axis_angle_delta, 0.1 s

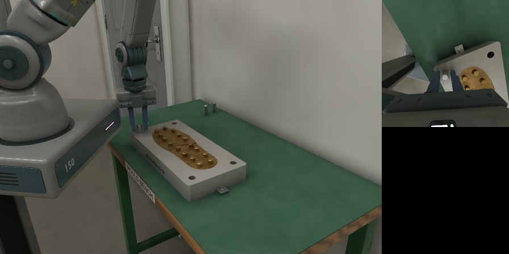R 197 275 844, -1 0 -100, 92 40 -1, 26. Base. Camera 531 -580 1231, -18 90 -40, 98 18 -4

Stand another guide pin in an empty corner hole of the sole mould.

position: 0.0 -0.1 2.1
base: 0.0 0.0 0.0
